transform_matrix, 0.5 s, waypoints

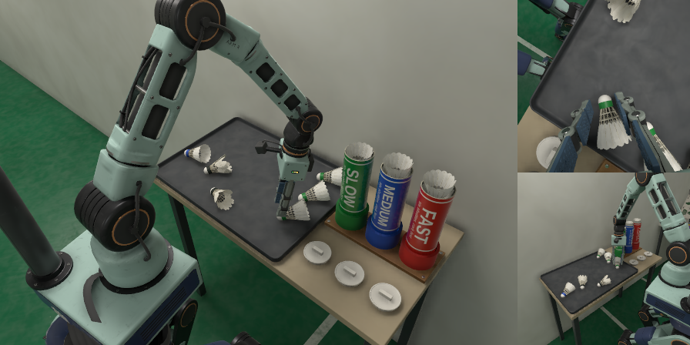R 419 -100 69, -13 16 -98, 79 62 0, 40. Camera -214 -517 845, 60 46 -66, 56 -82 -6
matrix: -0.605 0.786 -0.130 0.419 0.769 0.618 0.161 -0.100 0.206 -0.003 -0.978 0.069; gripper: 0.040

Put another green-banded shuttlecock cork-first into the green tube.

matrix: -0.605 0.786 -0.125 0.420 0.770 0.618 0.159 -0.101 0.202 0.000 -0.979 0.033
